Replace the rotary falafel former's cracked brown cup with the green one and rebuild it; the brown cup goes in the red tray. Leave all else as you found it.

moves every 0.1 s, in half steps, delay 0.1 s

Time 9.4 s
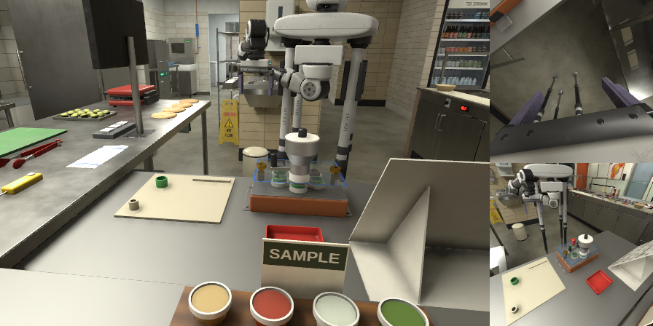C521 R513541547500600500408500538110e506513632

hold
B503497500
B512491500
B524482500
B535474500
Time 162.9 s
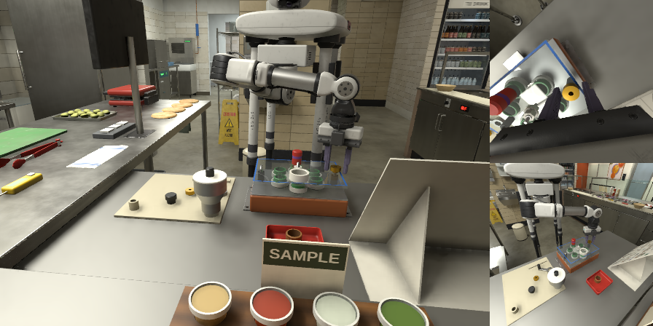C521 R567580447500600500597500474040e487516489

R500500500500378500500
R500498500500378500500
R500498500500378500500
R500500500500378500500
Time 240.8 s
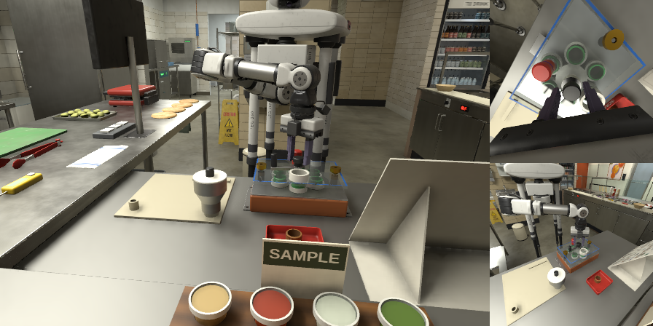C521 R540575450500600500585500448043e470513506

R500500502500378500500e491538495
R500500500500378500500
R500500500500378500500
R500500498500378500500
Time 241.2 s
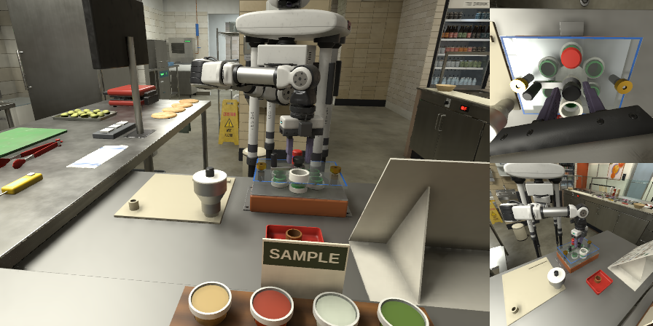C521 R540575450500600500594500534043e469520505

R500500500500378500500
R500500500500378500500
R500500500500378500500
R500502500500378500500
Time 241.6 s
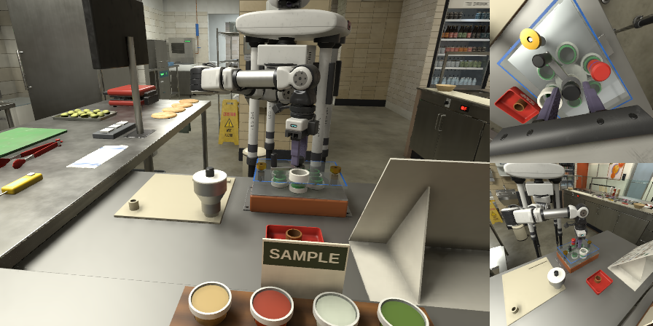C521 R540574450500600500532500595043e468525504

R500502500500378500500
R500500500500378500500
R502500500500380500500e501526494
R500500500500380500500
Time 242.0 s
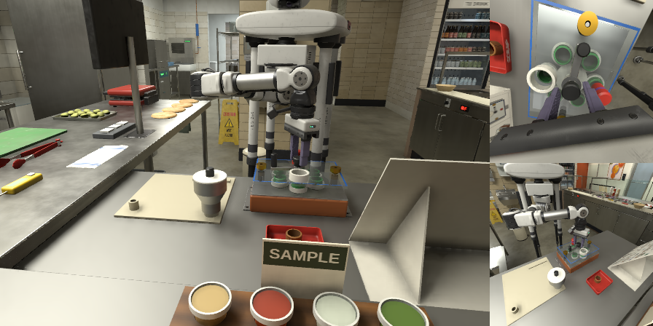C521 R541575450500600500446500584043e468530503

R500500500500378500500e500488502
R500500500500378500500
R500500500500378500500
R500500500500378500500
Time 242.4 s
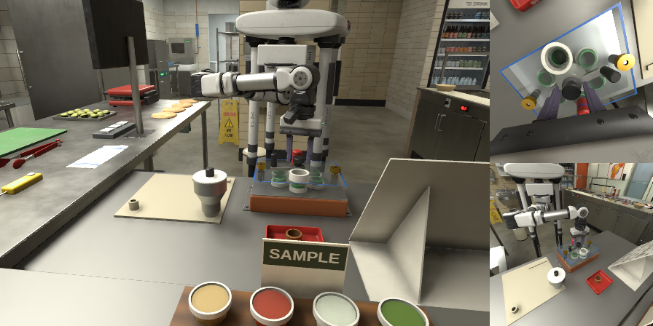C521 R541575451500600500401500511043e468530503

R500500500500386500479
R500498502500428500500
R500500500500472500500
hold
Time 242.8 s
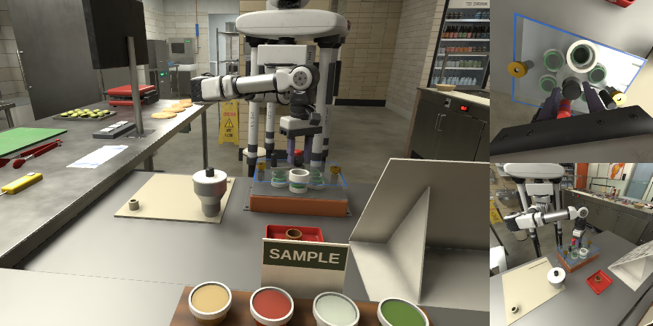C521 R541574451500600500410500457033e468532503

R502500500500500500500
hold
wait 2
R500502500500550500500
R500502500500600500500
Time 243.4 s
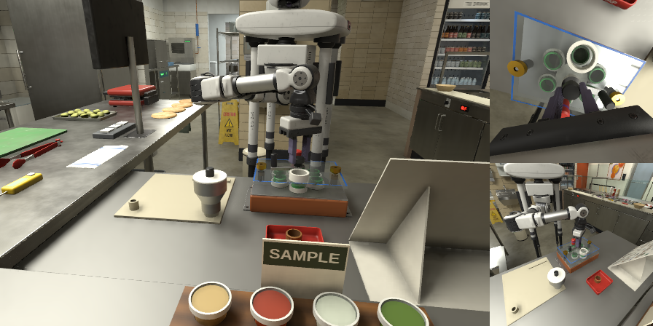C521 R541574451500600500408500460031e468531503

R500502500500620500500
R502502500500622500500
R500502500500622500500
R500502500500622500500
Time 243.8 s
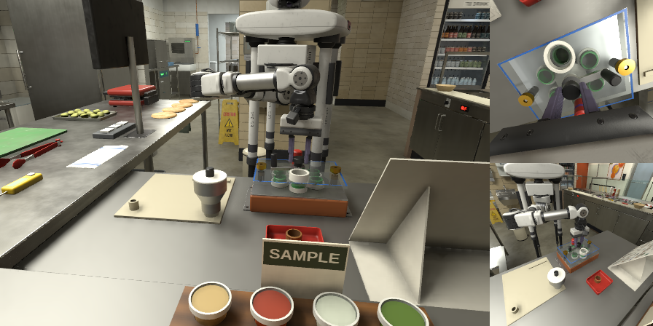C521 R541574450500600500411500545031e468527504

R500502500500622500500
R500502500500622500500
R500502500500622500500
R500502500500622500500
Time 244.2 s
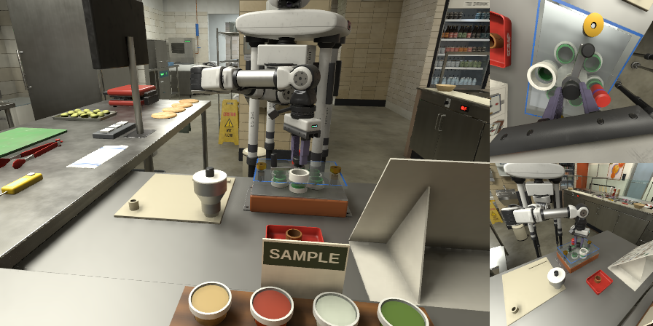C521 R541575450500600500479500598031e469521505

R500502502500622500500
R500500502500622500500
R500500502500622500500
R500500502500622500500e503476506
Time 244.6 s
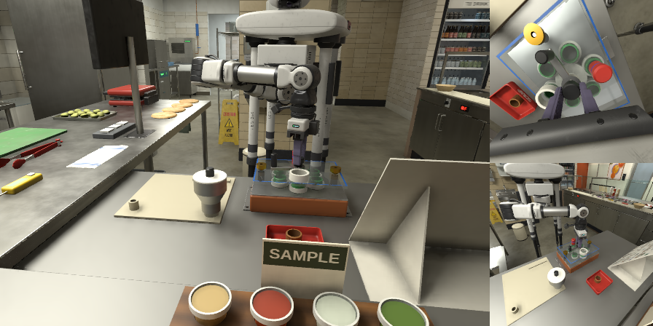C521 R541575450500600500563500577031e469515506

R500502502500622500500
R500502504500622500500
R500502504500622500500
R500502504500622500500e500498502
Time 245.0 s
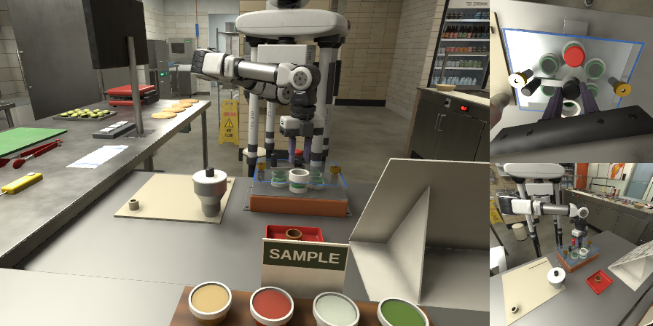C521 R540575450500600500600500498031e471509507

R500502504500622500500
R502500504500622500500e498504500
R502500504500624500500e498506498
R500500500500622500500
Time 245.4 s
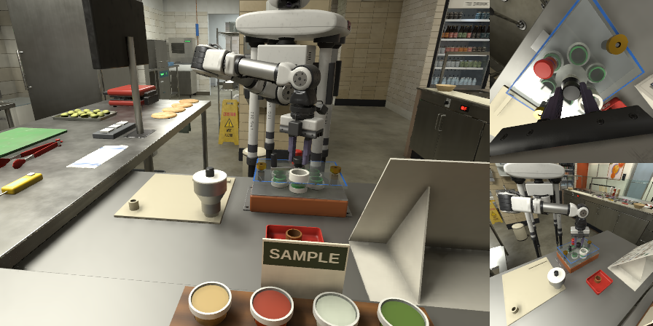C521 R541575451500600500563500422032e470510507

R498500498500608500500
R498500500500586500500
R498500500500562500500
R498500502502540500500
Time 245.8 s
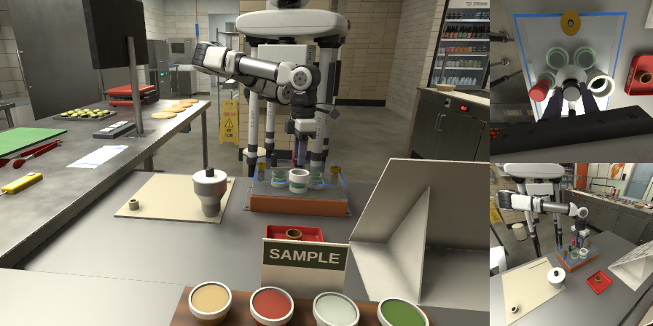C521 R541575450500600499499499400032e472505508

R500500502502522500500
hold
hold
R498500502500504500515
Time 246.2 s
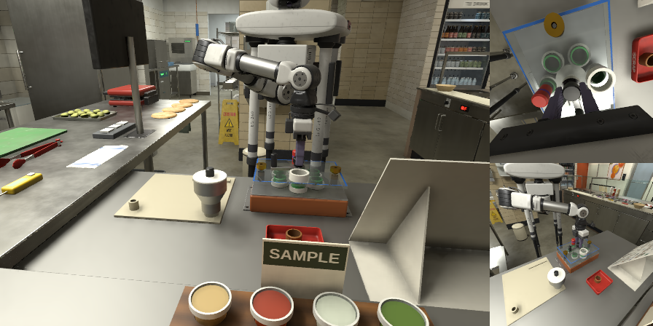C521 R541575450500600500487500401031e472504508

hold
hold
hold
hold
hold
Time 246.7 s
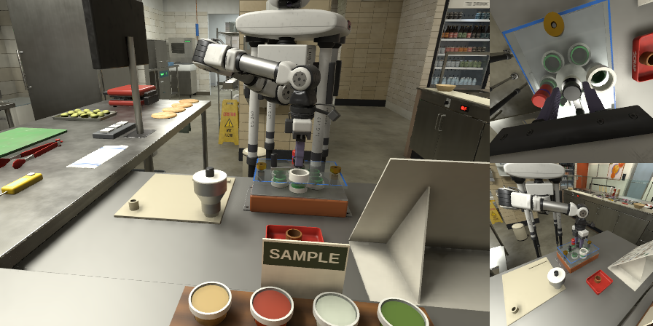C521 R541575451500600500485500401046e472504508

R502496498500500500500e500504498
R502478500e496514496
R498462502500496500500e492520499
R486458502500474496500e481524510
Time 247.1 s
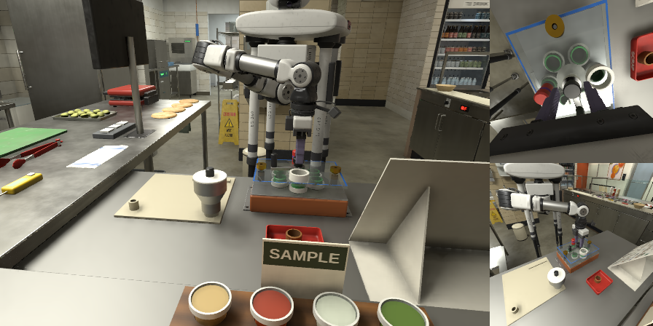C521 R541570451500600500486500401046e471506508

R472464501501448490500
R464476500502424486500
R462486501504408483540
R464492502506402485540
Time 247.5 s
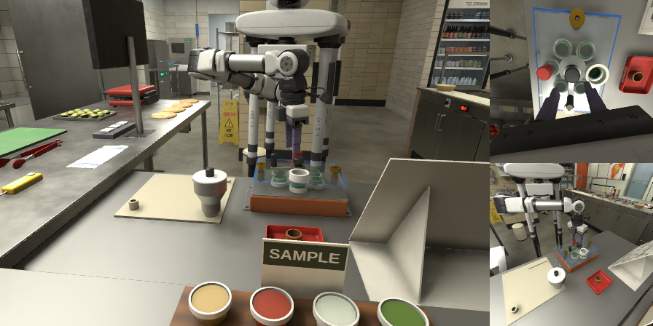C521 R534565451509600504537500407046e465514512

R462496504509400487540
R458498505513400488540e501516492
R456498505515400490540e511478493
R454498503517400492540e521458487
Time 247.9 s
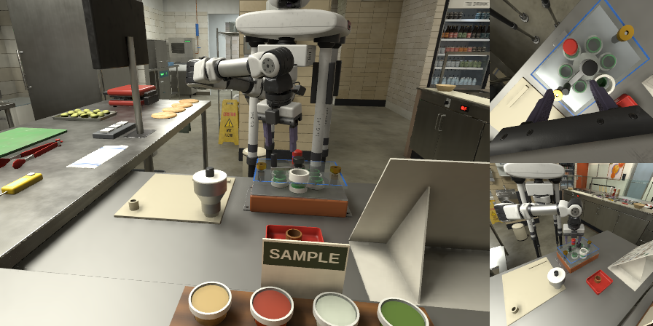C521 R525564452510598520589500455082e465517511

R454498503518400496528e524466481
R452500502518400498500e528464481
R450502500516400502500e526470481
R449500498517400506500e527462487
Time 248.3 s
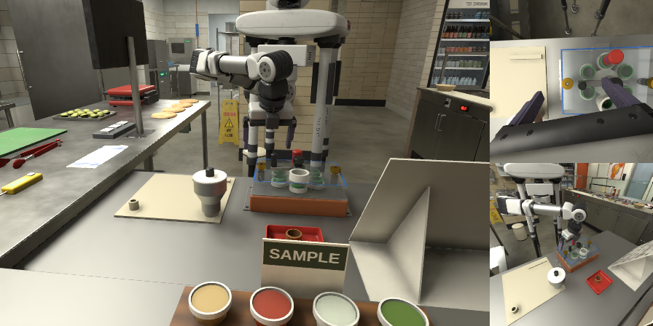C521 R515564452491594533596500527110e470510508

R451502498515400508500e519470492
R451504494514400512500e508480501
R449506492512400515500e497488510
R448506488510400515500
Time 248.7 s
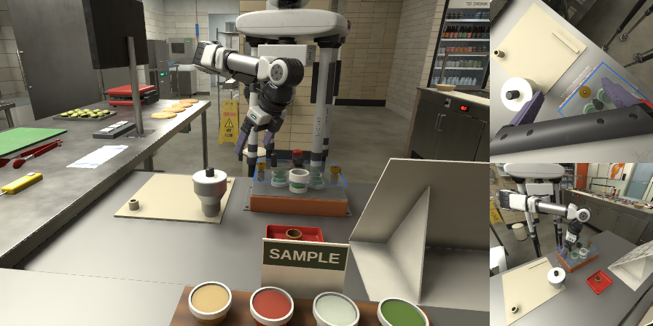C521 R504565451460588525553501585110e472505508

R450506486506400517500
R454506483502400518500e468496550
R457506481500400518500e459502563
R461508476496400517500e451514578
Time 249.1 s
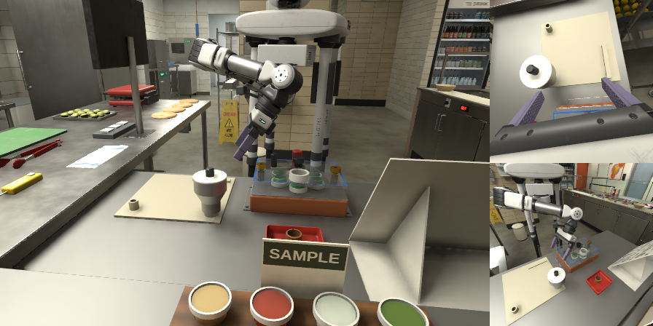C521 R494566447443582489482500598110e466504518

R465510474494402517500e439538594
R469512474490402515500e441546610
R473514473488408514500e448540621
R479516474489428509500e465538595
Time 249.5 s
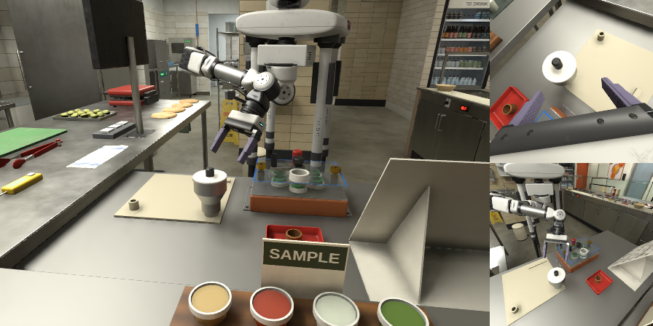C521 R487569441457573447422500563110e454512540

R483520478493454505500
R488520483496478500500
R493514491
R497506494
